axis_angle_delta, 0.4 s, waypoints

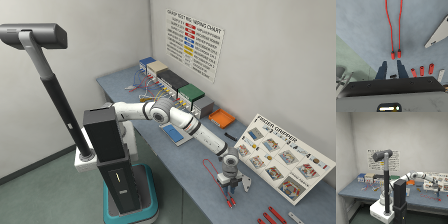R -463 -549 86, -34 -3 -94, 8 -100 0, 28. Base. Camera -780 -143 1015, 71 -19 -68, -25 -97 1

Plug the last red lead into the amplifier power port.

position: -2.7 -0.3 -0.7; rotation: -0.11 0.18 -0.98 2.1
base: 0.1 0.0 0.0
